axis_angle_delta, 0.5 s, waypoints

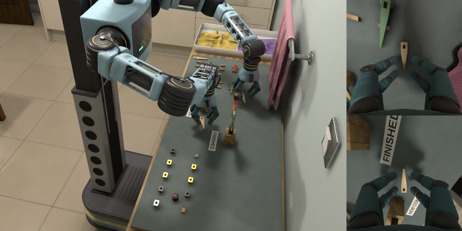R 374 -32 51, 0 -1 -100, -94 -35 0, 27, tips 19 -22 131, 19 21 131, -19 21 131, -19 -21 131. L 514 184 54, 0 0 -100, 95 31 0, 27, tips 19 22 131, 19 -21 131, -19 -21 131, -19 21 131. Base. Camera 527 -1064 976, -20 73 -66, 96 27 2

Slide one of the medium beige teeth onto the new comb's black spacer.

right position: 0.1 0.2 -2.8; rotation: 0.96 0.27 0.05 0.5; gripper: 2.7; thumb: 0.0 0.0 0.0; index: 0.0 0.0 0.0; middle: 0.0 0.0 0.0; ring: 0.0 -0.1 0.0
left position: 0.0 0.0 0.0; gripper: 2.7; thumb: 0.0 0.0 0.0; index: 0.0 0.0 0.0; middle: 0.0 0.0 0.0; ring: 0.0 0.0 0.0
base: 0.0 0.0 0.0
